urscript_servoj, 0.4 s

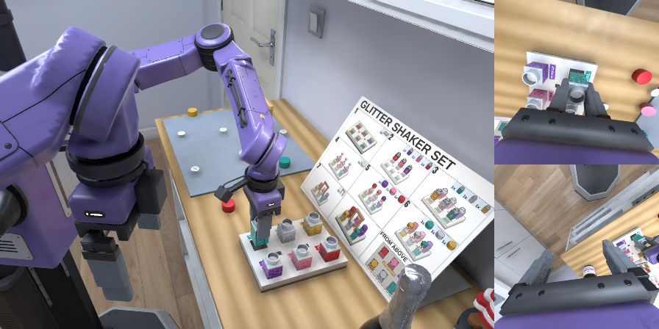R joints 169 65 48 124 -3 -128 98, 335 -261 323, 0 0 -100, 0 100 0, 94. L joints 107 22 68 98 -50 -87 121, 471 31 79, 0 0 -100, -42 91 0, 31. Torso joints 730. Base. Camera 490 -527 654, -7 81 -59, 100 9 1
servoj([2.9462, 1.1379, 0.8441, 2.1623, -0.0531, -2.2405, 1.7040]) # right
rq_move(0) # right
servoj([1.8684, 0.3770, 1.1928, 1.7092, -0.8749, -1.5237, 2.1165]) # left
rq_move(170) # left
set_torso([0.730])
set_base([0.000, 0.000, 0.0000])

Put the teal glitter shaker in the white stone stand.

servoj([1.8617, 0.3728, 1.1891, 1.7064, -0.8841, -1.5133, 2.1137]) # left
rq_move(197) # left
set_base([0.000, 0.000, 0.0004])
